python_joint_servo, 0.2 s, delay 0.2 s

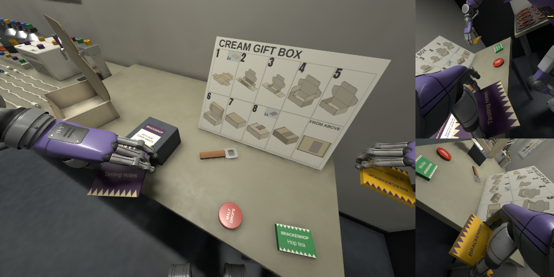R joints 85 122 -70 121 138 -41 -82, 337 -425 83, 20 -10 -97, 58 81 3, 86, tips 15 -4 124, 21 97 126, 4 98 125, -12 93 121. L joints 117 90 -80 135 123 -60 -49, 333 194 105, 1 -11 -99, -7 99 -11, 96, tips -7 10 118, 21 -124 112, 4 -98 125, -12 -125 109. Torso joints 312. Base. Head 0 50. Camera 194 0 388, 64 0 -77, 0 -100 0
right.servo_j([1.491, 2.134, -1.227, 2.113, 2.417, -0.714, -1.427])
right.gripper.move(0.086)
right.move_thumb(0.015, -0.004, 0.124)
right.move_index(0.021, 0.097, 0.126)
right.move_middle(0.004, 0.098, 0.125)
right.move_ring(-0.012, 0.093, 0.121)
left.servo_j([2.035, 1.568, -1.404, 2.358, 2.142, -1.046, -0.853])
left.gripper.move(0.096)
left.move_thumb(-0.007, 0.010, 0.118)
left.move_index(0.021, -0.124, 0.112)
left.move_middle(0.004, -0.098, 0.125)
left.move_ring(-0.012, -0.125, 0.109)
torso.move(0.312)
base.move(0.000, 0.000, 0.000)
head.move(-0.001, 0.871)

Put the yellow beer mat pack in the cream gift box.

right.servo_j([1.542, 2.105, -1.236, 2.102, 2.339, -0.771, -1.339])
right.gripper.move(0.072)
right.move_thumb(0.015, 0.018, 0.126)
right.move_index(0.021, 0.085, 0.127)
right.move_middle(0.004, 0.091, 0.125)
right.move_ring(-0.012, 0.093, 0.122)
left.servo_j([1.961, 1.551, -1.336, 2.340, 2.151, -1.064, -0.841])
left.gripper.move(0.092)
left.move_thumb(-0.006, -0.002, 0.121)
left.move_middle(0.005, -0.085, 0.125)
torso.move(0.350)
head.move(0.001, 0.870)
